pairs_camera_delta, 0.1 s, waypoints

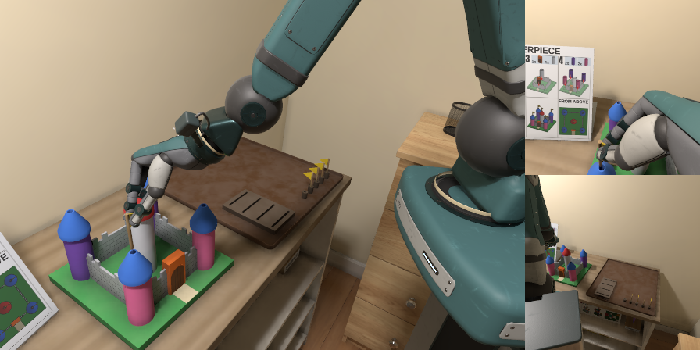R -188 57 518, -40 92 -2, -76 -32 56, 0, tips 15 38 125, 17 51 125, 6 43 69. Base. Camera 557, 9 -86 -51

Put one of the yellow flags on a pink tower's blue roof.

position x=-1 y=+9 z=+6 rotation rx=+0.1 ry=+0.1 rz=-0.2 thumb thumb_x=+0 thumb_y=+5 thumb_z=+0 index index_x=+1 index_y=-1 index_z=+0 middle middle_x=+0 middle_y=+0 middle_z=+1 | base forward=+0 left=+0 turn_left=+0.0
